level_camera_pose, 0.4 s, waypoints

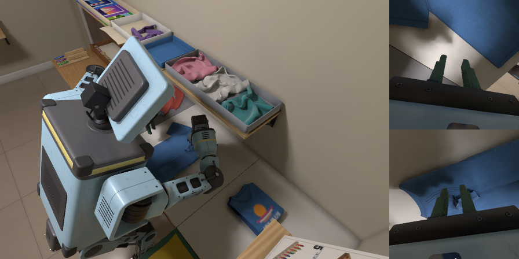R 50 1015 756, 0 100 0, -83 0 -56, 24. L -215 978 845, 10 99 -8, -42 -3 -91, 32. Base. Camera 1831, 3 75 66, 100 -3 0
R512754439500600500417500444024 L446745461510599492458497409032 B500500500

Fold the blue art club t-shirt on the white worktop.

R512761439 L443744485506600505503504400032
